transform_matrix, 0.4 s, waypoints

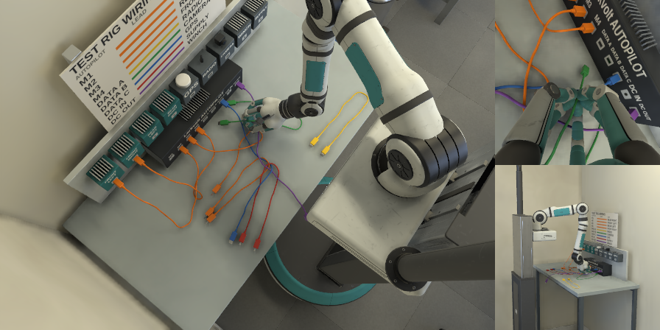R 495 -6 888, 62 43 -66, 38 -90 -23, 8, tips 0 -13 144, 10 -3 144, 7 10 144, -7 9 144, -11 -4 144. Base. Camera 192 420 2126, 16 -24 -96, -79 -61 2
matrix: 0.691 0.378 0.616 0.495 0.107 -0.897 0.430 -0.006 0.715 -0.231 -0.660 0.888; gripper: 0.008; thumb: 0.000 -0.013 0.144; index: 0.010 -0.003 0.144; middle: 0.007 0.010 0.144; ring: -0.007 0.009 0.144; little: -0.011 -0.004 0.144
base: 0.000 0.000 0.000

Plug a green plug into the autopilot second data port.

matrix: 0.691 0.378 0.616 0.493 0.107 -0.897 0.430 -0.007 0.715 -0.231 -0.660 0.886; gripper: 0.000; thumb: 0.000 0.001 0.137; index: -0.008 0.002 0.132; middle: -0.004 -0.006 0.131; ring: 0.005 -0.006 0.132; little: 0.008 0.002 0.132
